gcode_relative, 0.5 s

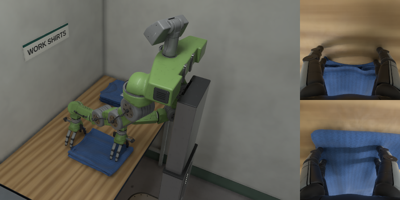R 270 -21 829, 0 11 -99, -1 99 11, 126, tips 18 -74 146, 18 74 147, -18 74 147, -18 -74 147. L 581 -3 817, 5 3 -100, -3 -100 -3, 126, tips 18 74 147, 18 -75 147, -18 -74 147, -18 75 147. Base. Camera -308 1131 2195, 27 -76 -59, -91 -40 9

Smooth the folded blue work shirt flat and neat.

T1 G91 G1 X-4.4 Y-0.2 Z-0.2
T2 M100 (ring) 0.0 -1.1 -0.1
